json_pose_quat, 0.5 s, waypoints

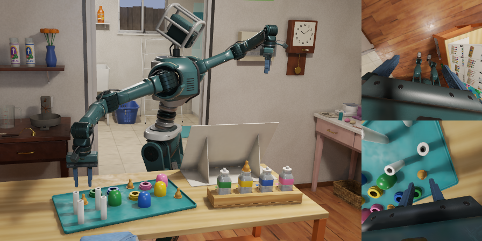R -85 -764 89, 0 0 -100, -89 -45 0, 38. L 494 176 458, 0 0 -100, 0 -100 0, 110. Base. Camera 636 -1941 689, -27 93 -25, 96 29 3
{"right": {"position": [-0.085, -0.764, 0.089], "rotation": [0.002, -0.850, 0.526, 0.001], "gripper": 0.038}, "left": {"position": [0.494, 0.176, 0.458], "rotation": [0.000, 1.000, 0.001, 0.001], "gripper": 0.110}, "base": [0.000, 0.000, 0.000]}

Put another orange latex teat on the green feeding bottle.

{"right": {"position": [-0.087, -0.762, 0.025], "rotation": [-0.001, -0.850, 0.526, 0.002]}}
